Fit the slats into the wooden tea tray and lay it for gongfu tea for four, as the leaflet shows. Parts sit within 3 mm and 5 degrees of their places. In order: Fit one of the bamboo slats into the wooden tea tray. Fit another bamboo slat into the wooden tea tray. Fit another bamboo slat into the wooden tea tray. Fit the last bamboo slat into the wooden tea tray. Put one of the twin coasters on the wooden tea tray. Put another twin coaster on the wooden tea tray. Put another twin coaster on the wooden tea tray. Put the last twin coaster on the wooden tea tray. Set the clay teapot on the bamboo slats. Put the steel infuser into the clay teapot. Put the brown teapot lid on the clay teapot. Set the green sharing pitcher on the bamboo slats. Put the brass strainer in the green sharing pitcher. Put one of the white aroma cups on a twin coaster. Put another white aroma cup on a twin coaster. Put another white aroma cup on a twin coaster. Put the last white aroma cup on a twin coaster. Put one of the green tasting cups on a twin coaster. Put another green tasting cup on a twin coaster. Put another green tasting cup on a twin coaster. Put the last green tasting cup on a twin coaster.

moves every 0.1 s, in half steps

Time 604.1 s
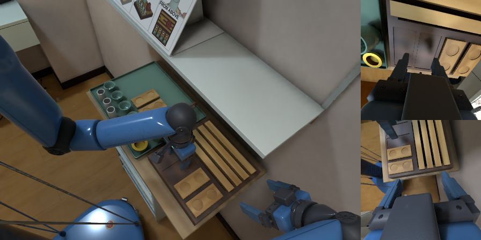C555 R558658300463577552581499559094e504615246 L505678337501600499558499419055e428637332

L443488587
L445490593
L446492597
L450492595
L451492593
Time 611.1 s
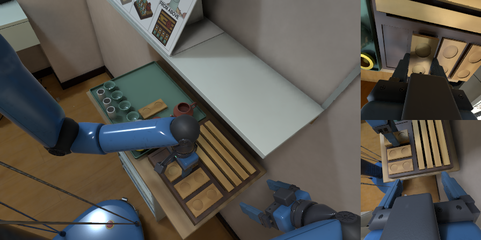C555 R558658300463577552581499559094e504615246 L508684331499600501559501419051e430637331

hold
hold
hold
L498502501
L496504501498502501500
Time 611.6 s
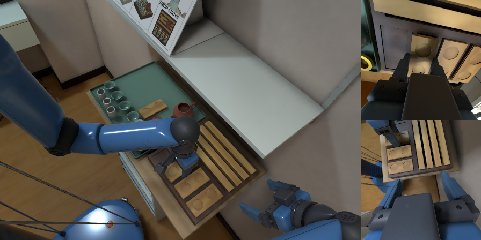C555 R558658300463577552581499559094e504615246 L508685331499600500558501419051e429637331

L496506501
L498506501
hold
hold
L500500500
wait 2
L500500500
L500502500
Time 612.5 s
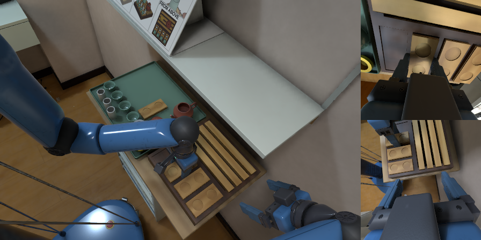C555 R558658300463577552581499559094e504615246 L508686331499600500558500418051e429637331

L500504500
L500504500
L500504500
L498504501
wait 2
L498504501500500500514
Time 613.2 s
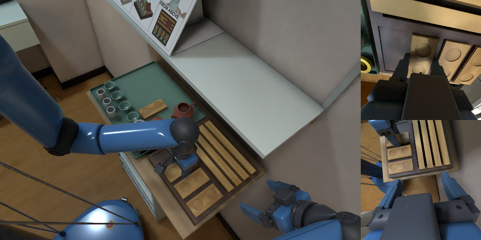C555 R558658300463577552581499559094e503615246 L508687331499600500558500418051e429637331

L498504501500500500503
hold
hold
L501502497499500498496
hold
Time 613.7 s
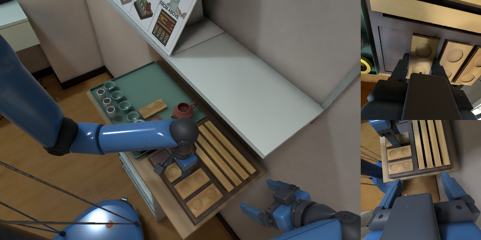C555 R558658300463577552581499559094e503615246 L508688331500600500558500419055e429637331

hold
L500498500500500500496
hold
hold
hold
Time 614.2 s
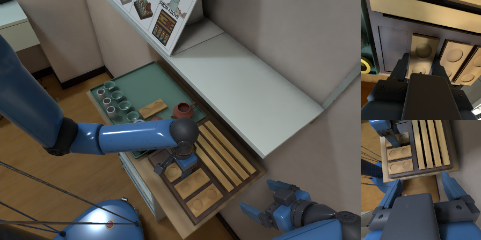C555 R558658300463577552581499559094e504615246 L508687331500600500558500419056e429637331

hold
L500492500
L500486500
L497478503
L491472512500500500503
